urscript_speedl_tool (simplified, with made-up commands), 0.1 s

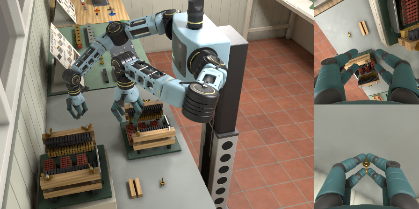R -405 1046 1350, -1 100 1, 84 1 -55, 0, tips 19 -8 130, 19 6 131, -19 7 131, -19 -7 130. L -114 770 983, 0 100 0, -99 0 16, 35, tips 19 25 131, 19 -25 131, -19 -26 131, -19 25 131. Base. Camera 1115, -1 59 81, 100 1 0

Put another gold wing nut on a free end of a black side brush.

right: speedl(in_tool([0.000, 0.000, 0.000, 0.00, 0.00, 0.00]), a=5)
right: rq_move(255)
right: set_thumb([0.000, 0.000, 0.000])
right: set_index([0.000, 0.000, 0.000])
right: set_middle([0.000, 0.000, 0.000])
right: set_ring([0.000, 0.000, 0.000])
left: speedl(in_tool([0.002, 0.003, 0.001, 0.00, 0.00, 0.00]), a=5)
left: rq_move(175)
left: set_thumb([0.000, 0.000, 0.000])
left: set_index([0.000, 0.000, 0.000])
left: set_middle([0.000, 0.000, 0.000])
left: set_ring([0.000, 0.000, 0.000])
set_base([-0.256, -0.047, 0.00])
